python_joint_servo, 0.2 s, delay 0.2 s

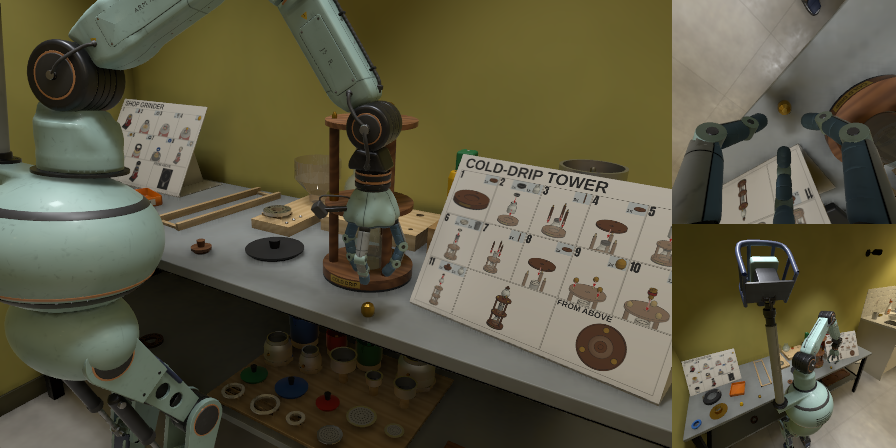R joints 70 48 96 13 34 -94, 154 -502 92, 0 1 -100, 97 23 0, 45, tips 0 -30 146, 27 15 146, -26 15 146. Torso joints 280. Base. Camera -578 -904 473, 79 51 -34, 54 -84 0
arm.servo_j([1.219, 0.842, 1.682, 0.233, 0.589, -1.639])
arm.gripper.move(0.045)
arm.move_thumb(0.000, -0.030, 0.146)
arm.move_index(0.027, 0.015, 0.146)
arm.move_middle(-0.026, 0.015, 0.146)
torso.move(0.280)
base.move(0.000, 0.000, 0.000)

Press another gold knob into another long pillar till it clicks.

arm.servo_j([1.211, 0.894, 1.677, 0.252, 0.540, -1.653])
arm.move_index(0.026, 0.015, 0.146)
arm.move_middle(-0.026, 0.015, 0.147)
